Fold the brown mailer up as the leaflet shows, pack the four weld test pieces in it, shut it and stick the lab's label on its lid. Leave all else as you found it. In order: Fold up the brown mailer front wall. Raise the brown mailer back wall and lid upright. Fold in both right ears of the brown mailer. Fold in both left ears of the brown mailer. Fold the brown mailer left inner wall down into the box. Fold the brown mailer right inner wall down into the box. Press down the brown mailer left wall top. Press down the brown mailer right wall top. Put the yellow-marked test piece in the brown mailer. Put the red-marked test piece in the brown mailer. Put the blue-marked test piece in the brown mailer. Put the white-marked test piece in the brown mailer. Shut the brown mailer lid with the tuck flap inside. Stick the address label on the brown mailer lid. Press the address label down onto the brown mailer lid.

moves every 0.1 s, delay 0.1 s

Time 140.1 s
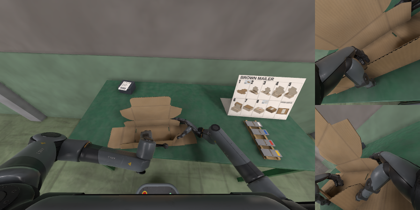C549 R531658333407534487485496599096t517486621i530611620m506604624r481613617e598614235 L488663313501600499520498402059t517492623i527418624m506416624r485422621e405595282 E500549

R502501500500501500500
R503501498500502500500r500499500
R503501497500502500500
R504501497500502500500t500502501i500499501m500496501
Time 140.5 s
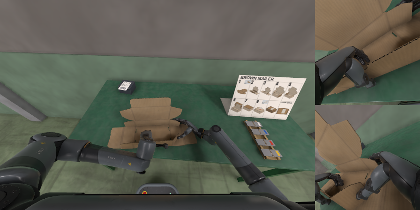C549 R532658332406534489487496599096t517489621i530610621m506604624r481612618e598613232 L488663313501600499520498402059t517492623i527418624m506416624r485422621e405595281 E500549

R505501497500502500500r500501500
R504501497500502500500t500502501i500498501m500495501
R503501497t500503500
R500501502t500504501i500497501m500489500r500499500
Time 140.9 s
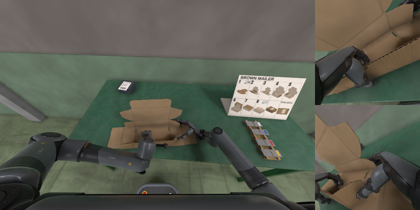C549 R534658331406534492490496599096t517491622i529609622m506604625r481613617e598613229 L488663313501600499520498402059t517492623i527418624m506416624r485422621e405595281 E500549

Rt500507503i499493503
Rt500506503
hold
Rt500503501i500498501r500501500
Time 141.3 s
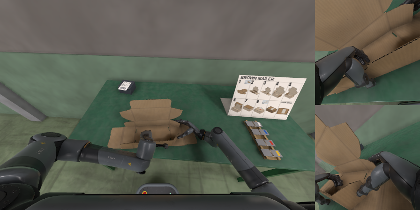C549 R534657331406534492490496599090t517495624i529603624m506600624r481612618e598613230 L488663313501600499520498402059t517492623i527418624m506416624r485422621e405595281 E500549

Rm500492500
L500511500
L500512500
Rr500499500
L501513499
hold
Rr500501500
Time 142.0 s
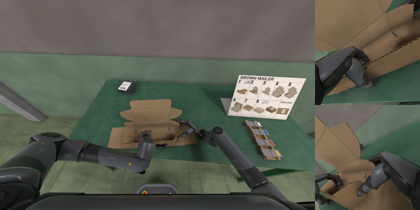C549 R534657332406534492490496599090t517495624i529603624m506600624r481612618e598613230 L488663314501600499520499402058t517493623i527419624m506417624r485422621e405595281 E500549

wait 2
R500502498499500500500r500499500
R500502496498501500500
R501502495498501500500
R501502495498501500500r500501500
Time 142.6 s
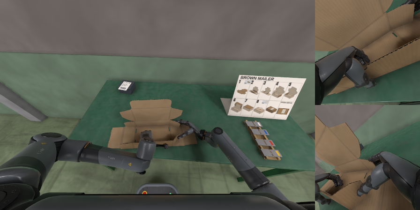C549 R534657331406534493491497600090t516496624i529604624m506600624r481612618e599613229 L488663313501600499520499402058t517493623i527419624m506417624r485422621e405595281 E500549

R501502496497501500500
R501502495497501500500m500491501
R501502495497501500500t501500500r500499500
R502503495497501500500t500501501m500491501
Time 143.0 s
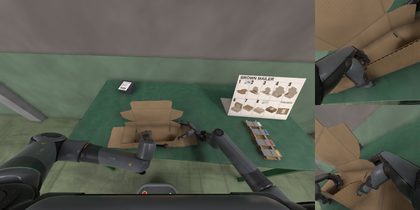C549 R535657329406534494493499600089t517497625i529604624m506601624r481613617e600611227 L489663313501600499520499402058t517493623i527420624m506417624r485422621e405595281 E500549

R501503496498501500500t500501500
Rr500501500
hold
R500501502500500500500
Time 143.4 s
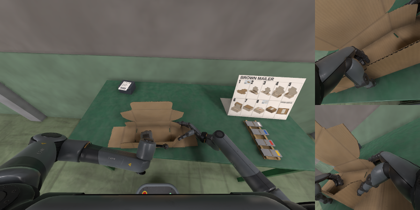C549 R535657328406534495495500600089t517498625i529604624m506602624r481613617e600611226 L489663313501600499520499402057t517493623i527420624m506418624r485422621e405595281 E500549

Rr500499500
Rm500491500
hold
Rr500501500
R500502500
R500503499498500500500
R500504499r500499500
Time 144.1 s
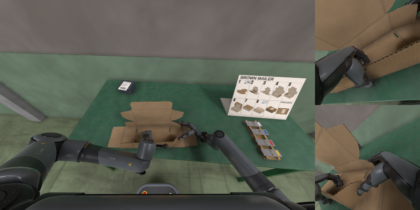C549 R535657328406534495495500600088t517497625i529603624m506601624r481613617e600611226 L489663313501600499520499402057t517493623i527420624m506418624r485422621e405595281 E500549

R500504499498499500500
hold
Rr500501500
hold
R500501502500500500500
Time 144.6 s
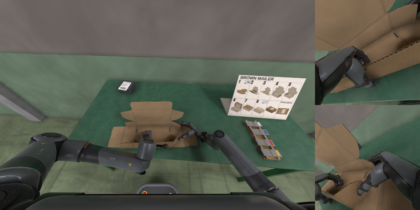C549 R535657328406534495494500600088t517497625i529603624m506601624r481613618e601611226 L489663313501600499520499402057t517493623i527420624m506418624r485422621e405595281 E500549

Rr500499500
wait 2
Rr500501500
R500502500
R500503499498500500500
R500504498r500499500
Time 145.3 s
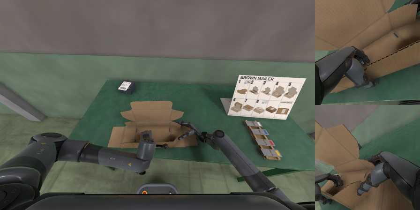C549 R535657329406534495495500600087t517498625i529603625m506600624r481613618e601611226 L489663313501600499520499402058t517493623i527420624m506418624r485422621e405595281 E500549

hold
R500501502500500500500
Rr500501500
hold
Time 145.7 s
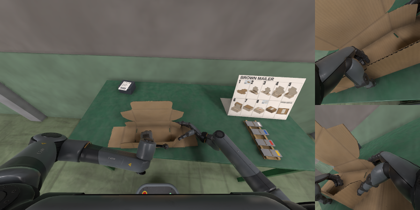C549 R535657329406534495495500600087t517498625i529603624m506600624r481612618e600611226 L489663313501600499520499402058t517493623i527420624m506417624r485422621e405595282 E500549

hold
Rr500499500
hold
R500502502t500495499i500503499m500498499r500501499
R501502503t500481493i502515493m500508496r499509494
R501501504t500470486i503523486m500526488r498515489
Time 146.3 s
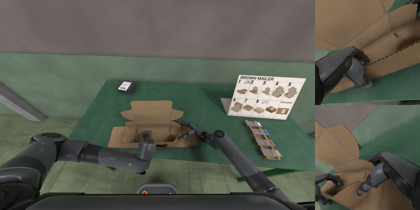C549 R536657329406534495495500600094t517493624i529606623m506601623r481615616e600611226 L489664313501600499520499402058t517493623i527420624m506417624r485422621e405595282 E500549

R501501505t500471483i502522485m500529485r499512491
R500501506i501512490m500523487r499508494
R500501506i501507493r499506495 L498513501
R504501505t500497497
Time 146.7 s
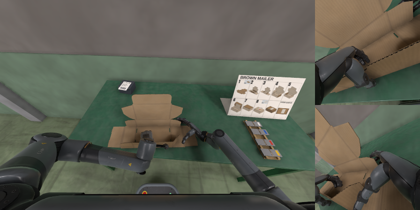C549 R536657330406534495495500600096t517464607i531627609m506630608r480628606e600611227 L489664313501600499520499402058t517493623i527420624m506417624r485422621e405595282 E500549

R509501503
R511501503
R512500503
R512500503
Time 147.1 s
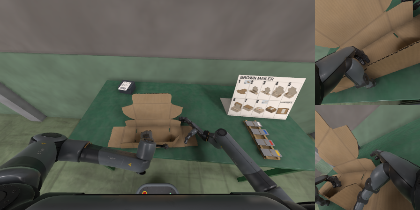C549 R540656331406534495495500600096t517463606i532629606m506631607r479631604e601611227 L488664313501600499520499402058t517493623i527420624m506417624r485422621e405595282 E500549

R512501502
R515496500499501499500
R519489496499501496500
R521484493500502495500
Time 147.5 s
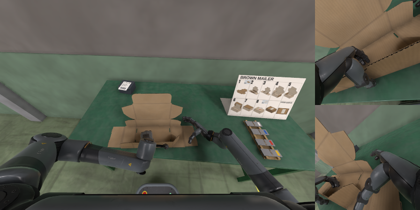C549 R547654329407537496496501600096t517463606i532629606m506631607r479631604e604608224 L489664313501600499520499402058t517493623i527420624m506417624r485422621e405595282 E500549

R522483493500502495500
R517487494501499493500
R509492496505494491500
R503496498507491491500 L498514501
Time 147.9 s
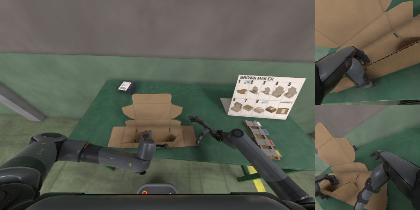C549 R554648326412547496494497600096t517463606i532629606m506631607r479631604e610601220 L488664314501600499520499402058t517493623i527420624m506417624r485422621e405595282 E500549

R501497499508489490500e507494506
R501497499508489490500
R501498499508490490500
R501498498508490490500
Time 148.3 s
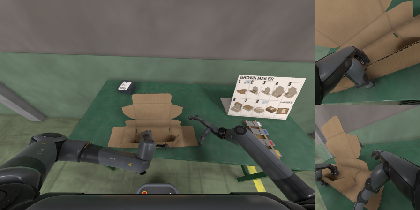C549 R555647323421560490477487597096t517463606i532629606m506631607r479631604e612598222 L488663314501600499520499402058t517493623i527420624m506417624r485422621e405595282 E500549

R501497498508490490500
R501497498508490490500
R501497498508489490500
R501498499507490490500
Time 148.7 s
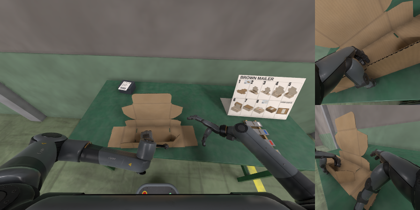C549 R556645321433573487460480590096t517463606i532629606m506631607r479631604e614596223 L489663314501600500520499402058t517493623i527420624m506417624r485422621e405595282 E500549

R501498499507490490500
R501498498508490490500
R501498497508490490500
R501498497508490490500
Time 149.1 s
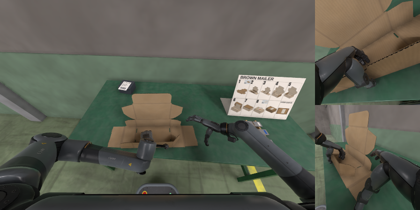C549 R557644319447584488444477580096t517463606i532629606m506631607r479631604e617593224 L489663314501600500520499402058t517493623i527420624m506417624r485422621e405595282 E500549

R501498498508490490500
R501498498508489490500
R501499497507489490500
R501499497507490490500
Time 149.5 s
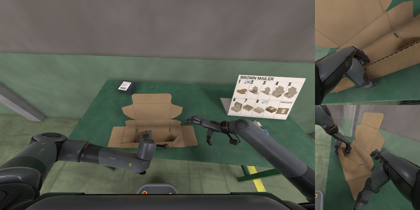C549 R558643317463592491429477567096t517463606i532629606m506631607r479631604e619589224 L489663314501600500520499402058t517493623i527420624m506417624r485422621e405595282 E500549

R500498497508490490500
R501498497508490490500
R501498497508490490500
R501498498508490490500
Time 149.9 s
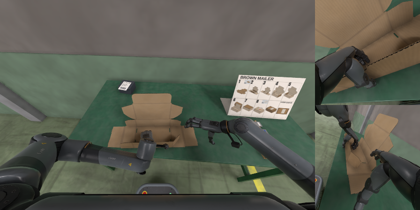C549 R559642315478598499417482552096t517463606i532629606m506631607r479631604e621585224 L489663314501600500520499402058t517493623i527420624m506417624r485422621e405595282 E500549

R500498498508490490500e506487501
R500499498505493493500
R500501500502497497500
hold
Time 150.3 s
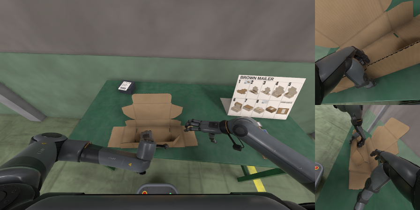C549 R560641313488599506410487542096t517463606i532629606m506631607r479631604e623581224 L489663314501600500520499402058t517493623i527420624m506417624r485422621e405595282 E500549

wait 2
L498514501
R499501504
hold
R500502504
hold
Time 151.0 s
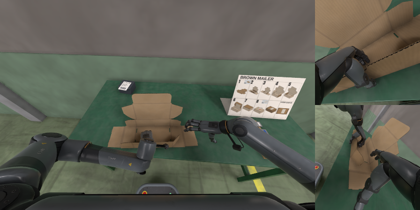C549 R559641314488599506410487542096t517463606i532629606m506631607r479631604e623581224 L489663314501600500520499402058t517493623i527420624m506417624r485422621e405595282 E500549

hold
hold
Rt507504503i500501499
Rt536527511i500504498m500505500r500501500
Rt562564503i501509494m500512499r500505499
